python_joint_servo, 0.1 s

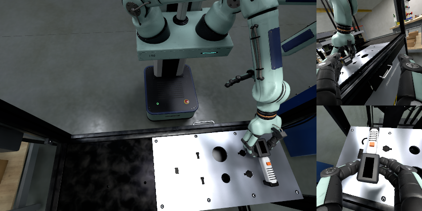R joints -63 78 -43 78 38 18 93, 699 250 67, 57 20 -80, 13 -98 -15, 47, tips 0 -34 176, 15 36 178, -15 35 178. L joints 50 49 -9 135 52 97 -155, 437 260 94, 70 -72 -2, -69 -66 -29, 152, tips 0 92 177, 15 -91 178, -15 -91 178. Torso joints 505. Camera 763 -213 724, -41 6 -91, 9 100 2
right.servo_j([-1.107, 1.369, -0.757, 1.358, 0.665, 0.312, 1.625])
right.gripper.move(0.047)
right.move_thumb(0.000, -0.034, 0.176)
right.move_index(0.015, 0.036, 0.178)
right.move_middle(-0.015, 0.035, 0.178)
left.servo_j([0.871, 0.858, -0.155, 2.350, 0.906, 1.689, -2.708])
left.gripper.move(0.152)
left.move_thumb(0.000, 0.092, 0.177)
left.move_index(0.015, -0.091, 0.178)
left.move_middle(-0.015, -0.091, 0.178)
torso.move(0.505)

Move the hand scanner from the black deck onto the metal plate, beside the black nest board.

right.servo_j([-1.092, 1.386, -0.733, 1.363, 0.684, 0.268, 1.624])
right.gripper.move(0.032)
right.move_thumb(0.000, -0.011, 0.169)
right.move_index(0.015, 0.018, 0.174)
right.move_middle(-0.015, 0.015, 0.173)
left.servo_j([0.872, 0.858, -0.155, 2.351, 0.906, 1.689, -2.710])
